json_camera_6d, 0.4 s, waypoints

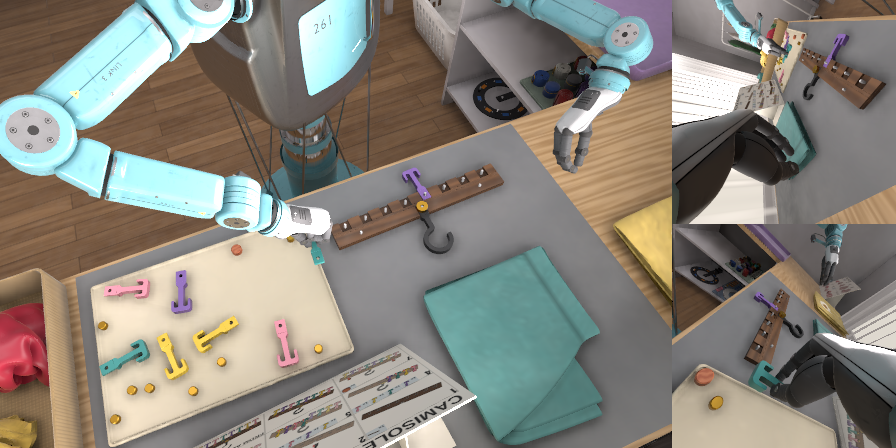R -45 34 911, 4 50 87, 99 -16 4, 0, tips 15 37 124, 17 56 125, 7 45 63. L 455 -118 887, 21 83 51, 86 -41 31, 10, tips 15 -34 124, 21 -59 125, 4 -59 125. Base. Camera 880, -5 -49 -87
{"right": {"position": [-0.045, 0.034, 0.911], "rotation": [-0.158, -0.854, 0.496, 0.986, -0.159, 0.042], "gripper": 0.000, "thumb": [0.015, 0.037, 0.124], "index": [0.017, 0.056, 0.125], "middle": [0.007, 0.045, 0.063]}, "left": {"position": [0.455, -0.118, 0.887], "rotation": [-0.464, -0.374, 0.803, 0.859, -0.410, 0.306], "gripper": 0.010, "thumb": [0.015, -0.034, 0.124], "index": [0.021, -0.059, 0.125], "middle": [0.004, -0.059, 0.125]}, "base": [0.000, 0.000, 0.000]}

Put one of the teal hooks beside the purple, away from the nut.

{"right": {"position": [0.081, -0.059, 0.935], "rotation": [-0.201, -0.844, 0.498, 0.978, -0.204, 0.049], "gripper": 0.000, "thumb": [0.020, 0.059, 0.115], "index": [0.020, 0.033, 0.115], "middle": [0.007, 0.045, 0.063]}, "left": {"position": [0.455, -0.118, 0.887], "rotation": [-0.464, -0.373, 0.803, 0.859, -0.410, 0.306], "gripper": 0.010, "thumb": [0.015, -0.034, 0.124], "index": [0.021, -0.059, 0.125], "middle": [0.004, -0.059, 0.125]}, "base": [0.000, 0.000, 0.000]}
